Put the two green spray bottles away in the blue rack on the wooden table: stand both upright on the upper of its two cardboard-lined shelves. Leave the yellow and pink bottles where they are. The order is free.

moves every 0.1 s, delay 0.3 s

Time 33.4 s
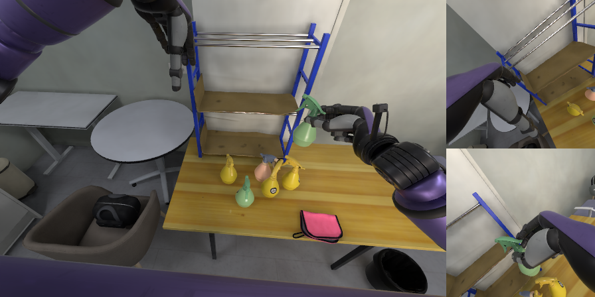C544 R583601396445538574580500560024t527554717i542602720m511606719r482575598l461573589e669637251 L464562402500600500493500400168t526518716i537318718m507317719r478316713l451319680e356543339

R468477516500506500500e452501555
R470478513500506500500
R472479510501505500500
R477483507500504500500
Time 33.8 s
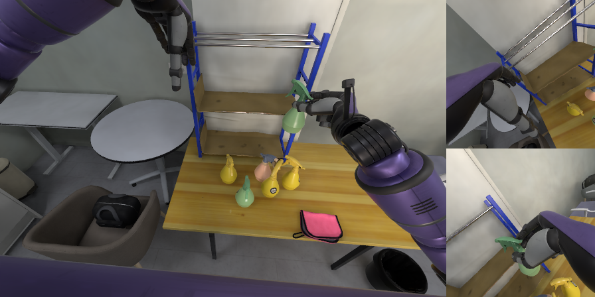C544 R570590406454538580587500550024t527554717i542602720m511606718r482575598l461573589e649640274 L464562402500600500493500400168t526518716i537318718m507317719r478316713l451319680e357543339

R482486504e468501521
R489491502500501501500
R496496500501500501500
hold
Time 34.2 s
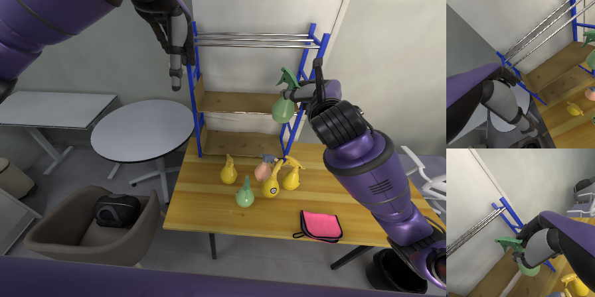C544 R560583410460538583590500544024t527554717i542602720m511606718r482575598l461573589e632640289 L464562402500600500493500400168t526518716i537318718m507317719r478316713l451319680e357543339

hold
R500499499
R497499503
R494499508
